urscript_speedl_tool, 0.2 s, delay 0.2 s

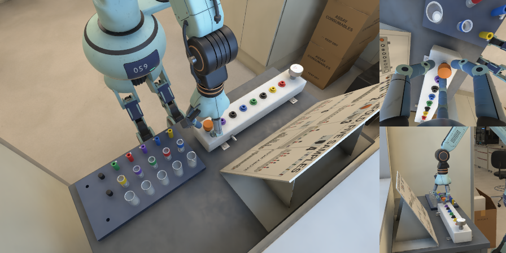R 25 521 346, 0 100 0, -37 0 93, 38, tips 0 -26 146, 23 14 146, -23 13 146. Base. Camera 592, -5 83 55, 100 5 0

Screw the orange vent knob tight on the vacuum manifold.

speedl(in_tool([0.000, 0.000, 0.000, 0.00, 0.00, 0.00]), a=5)
rq_move(202)
set_thumb([0.000, 0.021, 0.000])
set_index([-0.014, -0.010, 0.000])
set_middle([0.020, -0.010, 0.000])
set_base([0.000, 0.000, 0.00])
